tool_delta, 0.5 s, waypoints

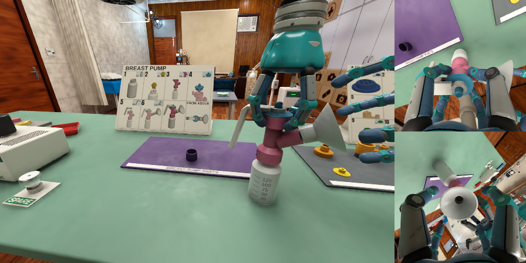R 222 69 202, -74 51 44, -43 -86 26, 102, tips 0 -57 123, 57 0 123, 0 58 123, -57 0 123. L 138 83 253, 0 100 0, 97 0 24, 42, tips 0 26 123, 29 0 123, 0 -29 123, -27 0 123. Base. Head 36 23. Camera 254, 0 39 92, 100 0 0

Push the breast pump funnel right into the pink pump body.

R499504471499500500501t500500500i500500500m500500500r499500499 L500500500500500500501t500502500i502500500m500498500r498500500 B500500500 E499500
